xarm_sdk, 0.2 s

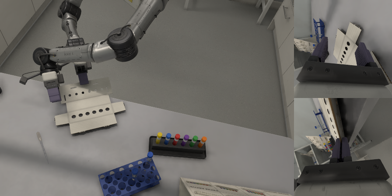R 510 282 40, 35 82 -45, -18 -42 -89, 2. L 664 323 90, 31 77 -55, -18 -52 -83, 68. Base. Camera 818 959 937, -43 -39 -81, -75 66 8
right.set_servo_cartesian([510.0, 281.7, 39.8, -117.0, 0.0, -23.2])
right.set_gripper_position(17)
left.set_servo_cartesian([664.3, 323.3, 89.9, -123.6, -1.5, -21.0])
left.set_gripper_position(617)
base.move(0.0, 0.0, 0.0)

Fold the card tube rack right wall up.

right.set_servo_cartesian([508.2, 275.6, 24.9, -107.3, 0.2, -23.2])
right.set_gripper_position(0)
left.set_servo_cartesian([675.6, 325.4, 91.4, -133.1, -8.3, -7.7])
left.set_gripper_position(285)
